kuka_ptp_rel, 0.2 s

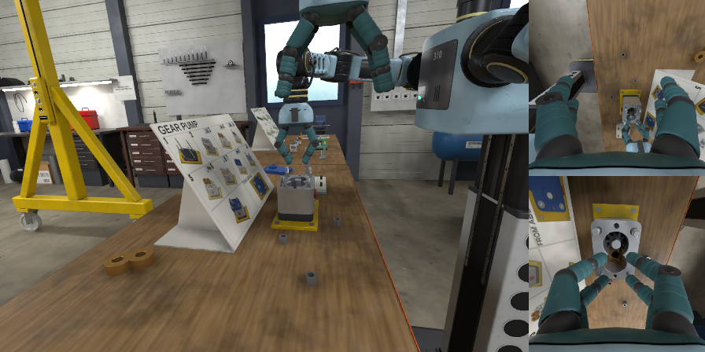R joints 98 -5 -97 70 -79 86 73, 447 105 158, -2 1 -100, -100 -3 2, 24, tips 19 -20 131, 19 20 131, -19 21 131, -19 -20 131. L joints 124 79 -95 112 -73 114 34, 379 367 313, 0 1 -100, 100 -2 0, 112, tips 19 66 131, 19 -66 131, -19 -66 131, -19 66 131. Torso joints 755. Base. Camera 395 748 294, 20 -94 -27, -98 -20 -5

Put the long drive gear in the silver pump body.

R: PTP_REL {A1 0.10, A2 0.10, A3 0.07, A4 0.11, A5 0.06, A6 0.08, A7 0.02}
R: GRIP(23.4)
L: GRIP(111.3)
